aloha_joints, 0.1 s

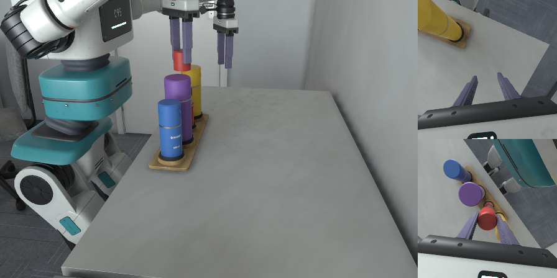R joints 120 -4 -91 95 -60 86 52, 296 96 254, 0 -1 -100, -70 71 -1, 51. L joints 88 79 -78 111 93 -99 -118, 390 401 168, 0 0 -100, -50 86 0, 59. Torso joints 310. Base. Camera 552 -970 501, -15 89 -43, 99 16 0
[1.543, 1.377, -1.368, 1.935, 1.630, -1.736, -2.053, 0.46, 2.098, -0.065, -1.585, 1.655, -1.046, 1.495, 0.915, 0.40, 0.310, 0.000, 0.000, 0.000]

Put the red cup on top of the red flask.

[1.543, 1.378, -1.368, 1.935, 1.631, -1.736, -2.053, 0.46, 2.043, -0.096, -1.633, 1.663, -1.103, 1.428, 0.916, 0.32, 0.310, 0.000, 0.000, 0.000]
